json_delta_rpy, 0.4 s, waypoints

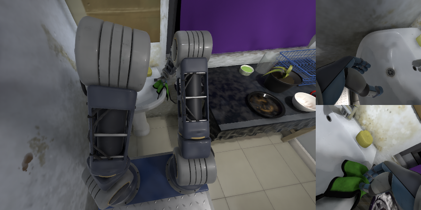R 785 -144 835, 0 0 -100, 100 3 0, 10, tips 13 27 104, 18 49 105, 3 50 105, -10 46 102. L 648 119 933, 62 -35 -70, 22 -78 58, 57, tips 12 -5 104, 18 -74 105, 3 -74 105, -10 -74 102. Camera 135 -11 1462, 59 -8 -81, -14 -99 0

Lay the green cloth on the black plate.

{"right": {"position": {"x": -0.7, "y": -3.0, "z": 22.7}, "rotation": {"roll": 0.0, "pitch": 0.1, "yaw": 0.0}, "grip": 0.00, "thumb": {"thumb_x": 3.7, "thumb_y": 29.5, "thumb_z": -15.1}, "index": {"index_x": -1.1, "index_y": -20.4, "index_z": -9.1}, "middle": {"middle_x": 0.5, "middle_y": -10.9, "middle_z": -4.1}, "ring": {"ring_x": 0.0, "ring_y": -3.5, "ring_z": 0.0}}, "left": {"position": {"x": 0.1, "y": -0.1, "z": 0.1}, "grip": 0.71, "thumb": {"thumb_x": 0.0, "thumb_y": -0.2, "thumb_z": 0.0}, "index": {"index_x": 0.0, "index_y": -0.2, "index_z": 0.0}, "middle": {"middle_x": 0.0, "middle_y": 0.1, "middle_z": 0.0}, "ring": {"ring_x": 0.1, "ring_y": 0.3, "ring_z": 0.0}}}
